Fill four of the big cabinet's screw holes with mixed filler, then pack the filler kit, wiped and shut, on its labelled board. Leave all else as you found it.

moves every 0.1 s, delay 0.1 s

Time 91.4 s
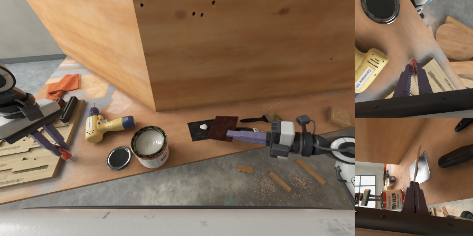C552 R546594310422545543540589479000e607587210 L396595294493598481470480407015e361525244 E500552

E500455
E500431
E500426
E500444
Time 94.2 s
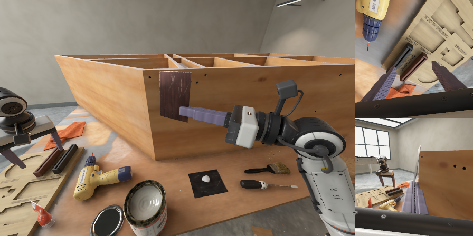C532 R499532324412503547547511587000e595591263 L363589334467593518444496417096e364527249 E500532

R477481519508498498500 L466505547511510509500e505497512
R481488524504499500500 L466504547511510509500e505501513
R486493524 L466505546510510509500
R490495520 L467505546511510509500
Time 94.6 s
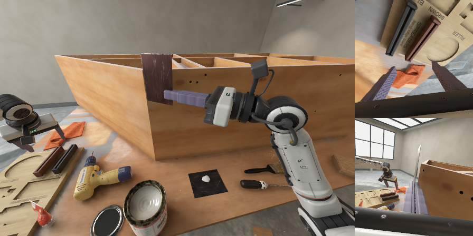C532 R489524333411500545545499589000e587585276 L348592354459584537433500426096e366526254 E500532

R495498515 L467504547511510509500
R498499511 L467504547511510509500
R499500508 L468504546511510509500
R500500506 L470504543510509508500
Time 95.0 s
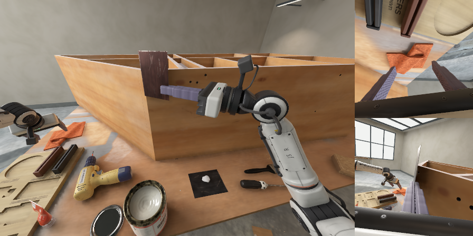C532 R486523339410500544544500590000e583583280 L333593375456571555422501437096e371530264 E500532

L477503534508507507500
L485503523505505505500
R503501504 L493501511503503503500
L498501504
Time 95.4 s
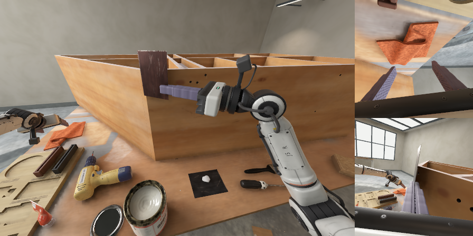C532 R486523339410499543543500590000e583582280 L325595388456562565417500444096e378537274 E500532

hold
hold
hold
hold
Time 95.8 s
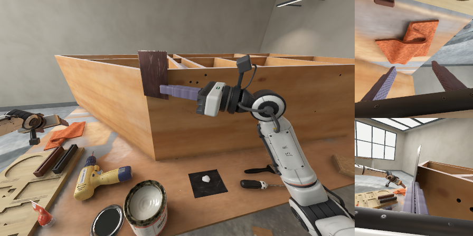C532 R486523339410499543543500590000e583582280 L324595388456561566417500445096e378538274 E500532

R507501504 L501515501500500499500
R512501504 L501530501
R516501506 L501536501
R518501507 L501533501
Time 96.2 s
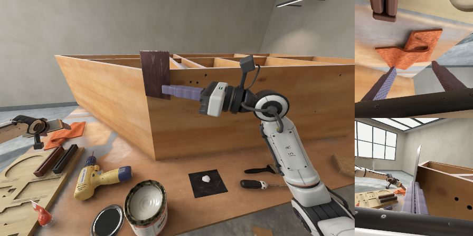C532 R488523339409499542542500591000e584582280 L325603388457562566417501445096e380541276 E500532

R518501508 L501524501
R515501508 L499514500
R515501507 L499506500
R517502506
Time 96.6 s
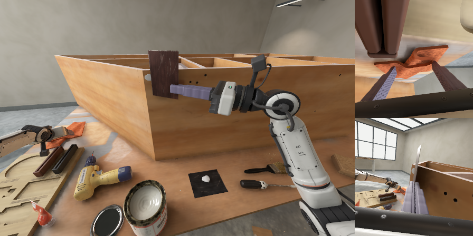C532 R494523340409499542542500591000e588582278 L325612388457562566417500445096e383548278 E500532

R519502500
R522503495
R528506495
R535509501e516507482
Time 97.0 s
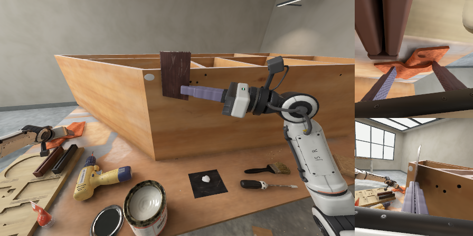C532 R503524339410499544544500590000e593583274 L325612388457562566417500445096e383549278 E500532

R537510506e513506484
R533510509e510503488 L500501500
R522507512e505500495
R512503513e500498502
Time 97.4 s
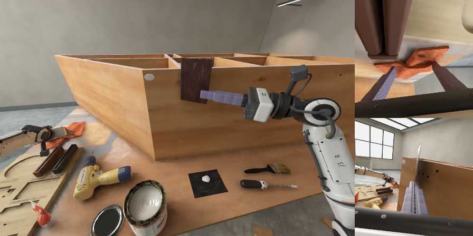C532 R518528341411499545545500589000e599585267 L325612388457562566417500445096e383548278 E500532

R510500510e500497502
R512500508e502498500
R514500508e504498499
R514501507e504499498
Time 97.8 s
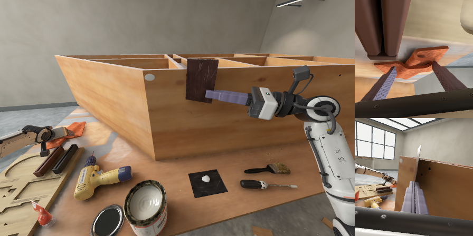C532 R522529344410499543543500590000e599585267 L325612388457562566417500445096e383549278 E500532

R514500507
R514501507
R515501507
R515500507
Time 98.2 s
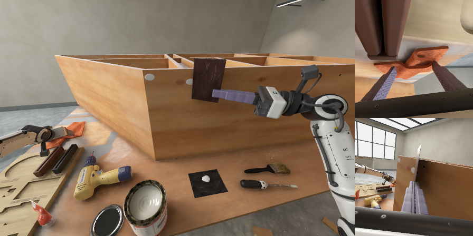C532 R528529345409499542542500591000e601584267 L325612388457562566417500445096e383548278 E500532

R514498506
R513496506
R512492506
R512489506
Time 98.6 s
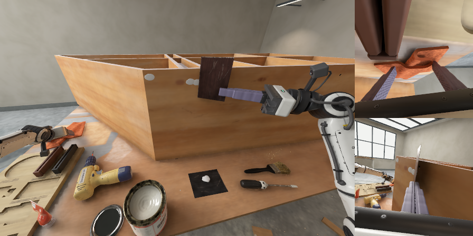C532 R534527346409500542542500591000e603582266 L325612388457562566417500445096e383548278 E500532

R512491506
R513495506
R514499507
R514500506
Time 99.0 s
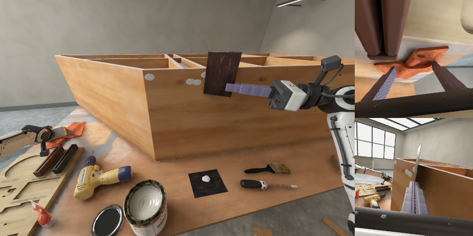C532 R539524347410500543543500590000e604580267 L325612388457562566417500445096e383548278 E500532

R515500506
R515500504
R516502495
R517505484
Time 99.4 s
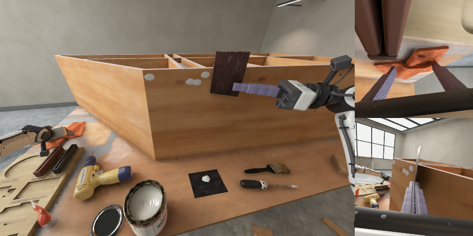C532 R545524347410499543543500590000e606579266 L325612388457562566417500445096e383548278 E500531

R518509471e510513473
R518513464e508516467
R514513469e506514471
R509509479e503509481
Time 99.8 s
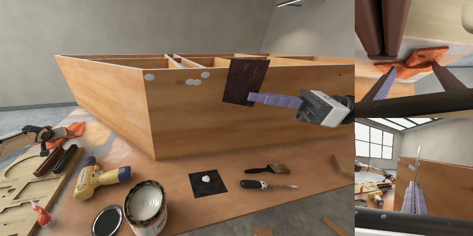C532 R553529334411499545545500589000e610584255 L325612388457562566417500445096e383549278 E500532

R504505489e501504492
Re500500498
R500500500
hold
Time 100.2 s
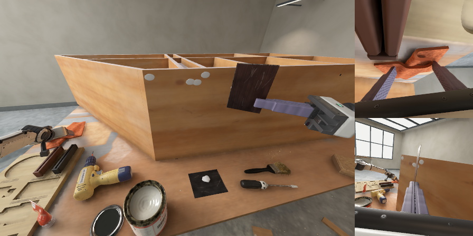C532 R555531330411500545545500589000e611587249 L325612388457562566417500445096e383549278 E500532

L500500500500500500490
L500500500500500500490
L500500500500500500490
L500500500500500500490
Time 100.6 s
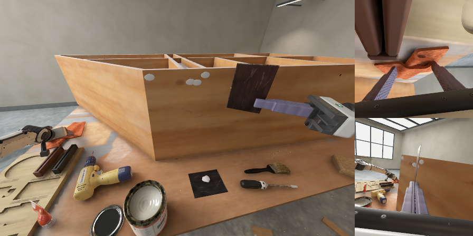C532 R555531330411500545545500589000e611586249 L325612388457562566417500445086e383549278 E500532

L500500500500500500490
L500500500500500500490
L500500500500500500490
L500500500500500500490
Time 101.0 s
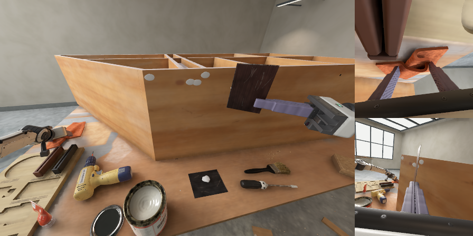C532 R555531330411500545545500589000e611586249 L325612388457562566417500445076e383549278 E500532

L500500500500500500490
L500500500500500500490
L500500500500500500490
L500500500500500500490
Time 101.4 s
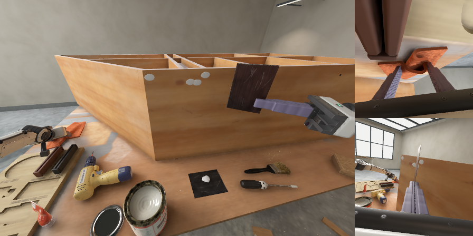C532 R555531330411500545545500589000e611586249 L325612388457562566417500445066e383549278 E500532

L500500500500500500490
L500500500500500500490
L500500500500500500490
L500500500500500500490
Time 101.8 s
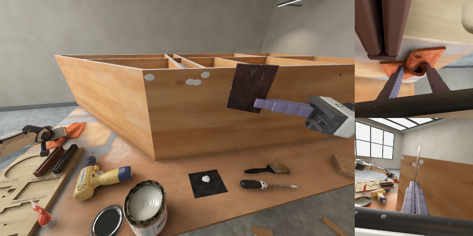C532 R555531330411500545545500589000e611586249 L325612388457562566417500445047e383549278 E500532

L500500500500500500490
L500500500500500500490
L500500500500500500490
hold
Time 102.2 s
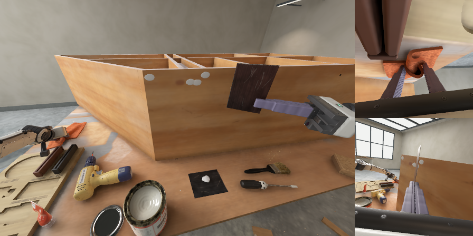C532 R555531330411500545545500589000e611586249 L325612388457562566417500445046e383549278 E500532

hold
L500500500500500500490
L500500500500500500490
L500500500500500500490
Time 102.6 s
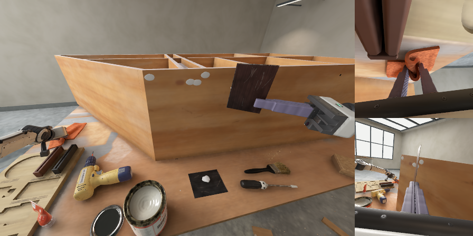C532 R555531330411500545545500589000e611586249 L325612388457562566417500445026e383549278 E500532

L500500500500500500490
L500500500500500500490
L500500500500500500490
L500500500500500500492
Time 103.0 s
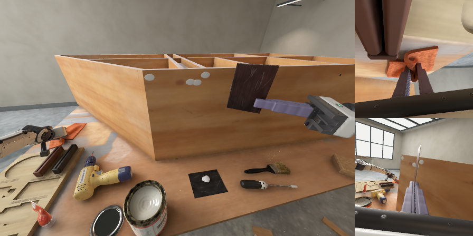C532 R555531330411500545545500589000e611586249 L325612388457562566417500445017e383549278 E500532

L500500500500500500492
L500500500500500500492
L500500500500500500494
L500500500500500500494
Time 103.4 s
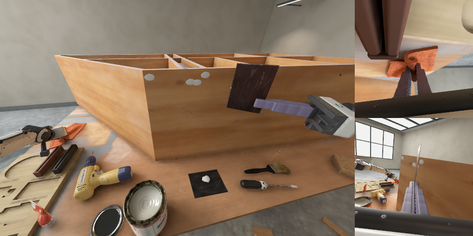C532 R555531330411500545545500589000e611586249 L325612388457562566417500445012e383549278 E500532

L500500500500500500494
L500500500500500500494
L500500500500500500494
hold
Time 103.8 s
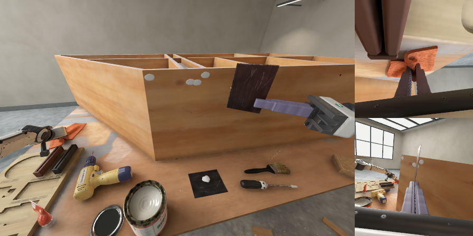C532 R555531330411500545545500589000e611586249 L325612388457562566416500445011e383549278 E500532

hold
E500509
E500531
E500558
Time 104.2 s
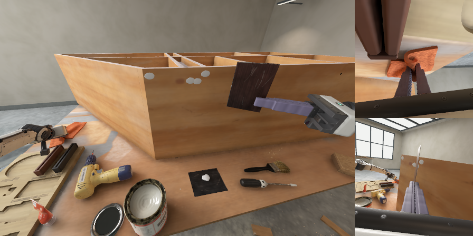C533 R555530330411500545545500589000e611586249 L325612388457562566416500445011e383548278 E500533

E500574
E500568
hold
hold
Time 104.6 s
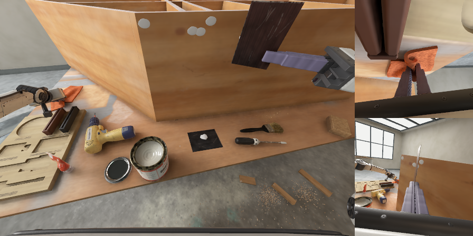C549 R555524334411500545545500589000e611580253 L325606393457562566416500445011e383542283 E500549

hold
hold
hold
hold
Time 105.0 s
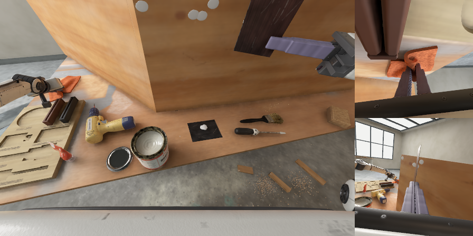C552 R555524335411500545545500589000e611579254 L325605393457562566416500445011e383542283 E500551

hold
R498505498505499498500 L500491500
R494511497512498497500 L500480500e493483496
R489520494521496495500 L499464499e490473492
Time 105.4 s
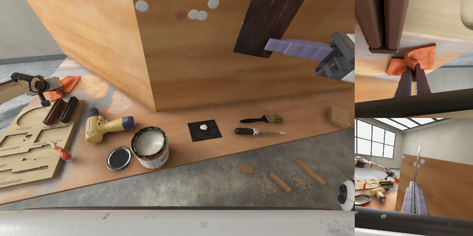C552 R554525334410499544544494590000e610580254 L325602394457562566416500445011e383540283 E500551

R486529492529494492500 L500452499
R484533490534493491500 L501448499
R483534490535492491500 L504450498
R483534490535492490500 L510455494500502500500
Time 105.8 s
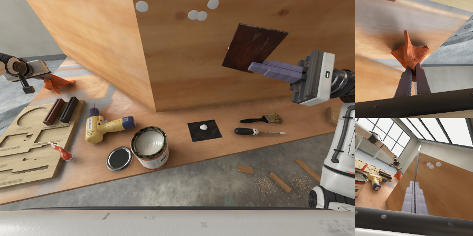C552 R548538331406492533533450580000e599591252 L325582393457562566416500445011e378529279 E500551

R483535490535493490500 L517462490500505500500
R483535489535493490500e478511502 L527472484499508500500
R483535490535493490500 L536480479499510500500
R484535491534493491500 L542485475499511500500e482494464
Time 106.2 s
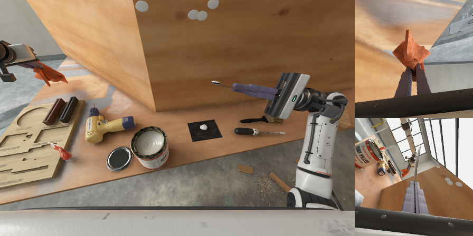C552 R540554326402492518515411544000e588597252 L335566387463562569412499453011e371521268 E500551

R485534491532493491500 L547489473498513499500
R489526493524495493500 L549491472498514499500
R493516496516497495500 L548491473498514500500
R497507498 L549491472498513500500
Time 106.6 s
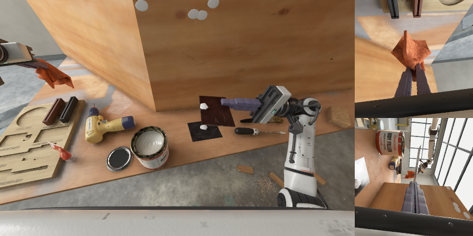C552 R534566323400499507502400504000e583599253 L355561375475563574405499470011e363520252 E500551

R499502500502500499500 L550491472499513499500
L549491472498514499500
L548491471498514500500
L549491471498514500500
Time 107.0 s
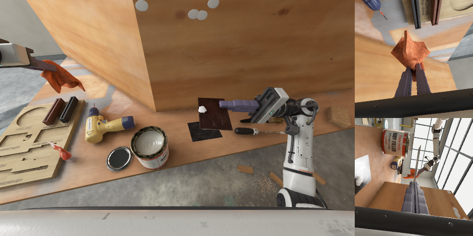C552 R534568323400500506500400500000e582599253 L376556362489564576401498488011e360525241 E500551

L550491472498514499500
L550491473498514499500
L551491475498514500500
L552491477498514500500
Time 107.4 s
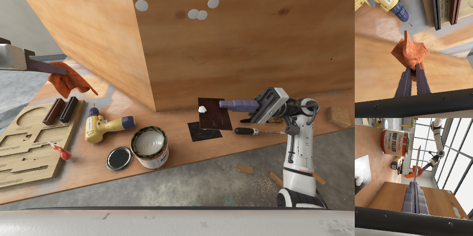C552 R534568323400500506500400500000e582599253 L398551349504565576400498507011e359527236 E500551

L553490480498514500500
L555490482498514500500
L555490483499514499500e504485513
L555491484499514499500e504481514
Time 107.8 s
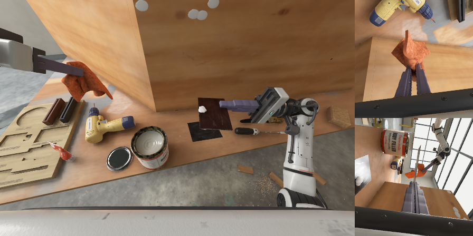C552 R534568323400500506500400500000e582599253 L421547340518567572404498526011e360525238 E500551

L554490484499514500500
L554491484498514500500
L554490484498514500500
L554490483499514499500
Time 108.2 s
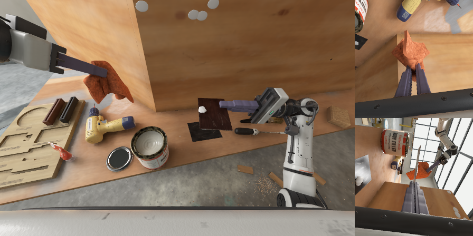C552 R534568323400500506500400500000e582599253 L445543333532569565411498545011e363516247 E500551

L554490483499514499500e514476522
L554489483499514500500e518472523
L553489483499513500500
L552489483499513499500
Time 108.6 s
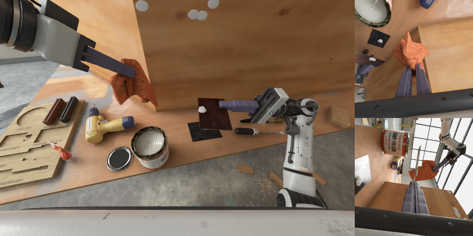C552 R534568323400500506500400500000e582599253 L469538325543570557421499562011e370504258 E500551

L550490484499513499500
L538493488499510500500e520484518
L525495492499507499500e513489509
L512497496500504499500
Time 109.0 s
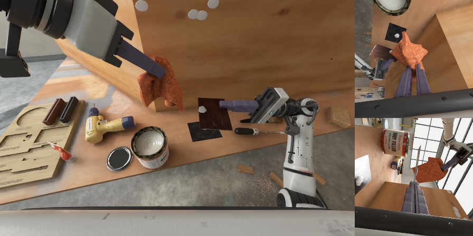C552 R534568323400500506500400500000e582599253 L488534319551571548432500573011e380495268 E500551

hold
L500500500
L500501500500501500500
hold
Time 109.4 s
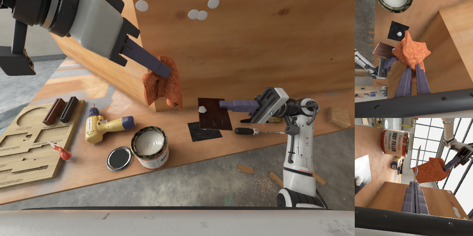C552 R534568323400500506500400500000e582599253 L490534318553570547433500574011e382493269 E500551

L500500500500501500500
hold
L504500497
L512501493
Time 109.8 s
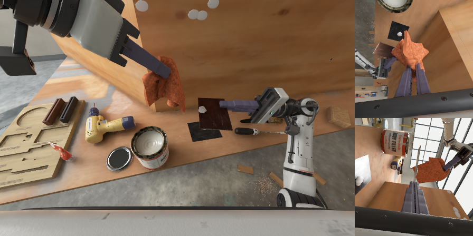C552 R534568323400500506500400500000e582599253 L490534318553570547433500575011e382493269 E500551

L525503486
L537505480
L543507476e539473514
L545508475e544472511
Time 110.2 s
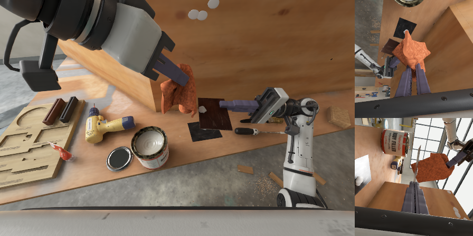C552 R534568323400500506500400500000e582599253 L503536311553571547433500575011e390487273 E500551

L538514479
L528524484
L516534491
L506541496
